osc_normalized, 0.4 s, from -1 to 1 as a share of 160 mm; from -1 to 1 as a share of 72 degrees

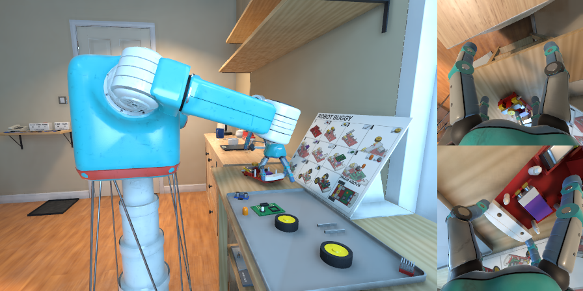R 491 -21 846, 0 -1 -100, 98 18 0, 85, tips 0 -50 123, 92 0 111, 0 48 123, -93 0 111. L 551 258 913, 0 0 -100, 96 27 0, 126, tips 0 73 123, 72 0 123, 0 -73 123, -72 0 123. Base. Camera 63 -761 1111, 27 95 -17, 96 -27 -1

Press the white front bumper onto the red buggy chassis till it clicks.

[-0.002, 0.002, -0.015, 0.000, 0.000, 0.000, -0.11, 0.000, 0.000, 0.000, 0.000, 0.000, 0.000, 0.000, 0.000, 0.000, 0.000, 0.000, 0.000, 0.000, 0.000, 0.000, 0.000, 0.000, 0.000, -1.00, 0.000, 0.000, 0.000, 0.000, 0.000, 0.000, 0.000, 0.000, 0.000, 0.000, 0.000, 0.000, 0.000, 0.000, 0.000]
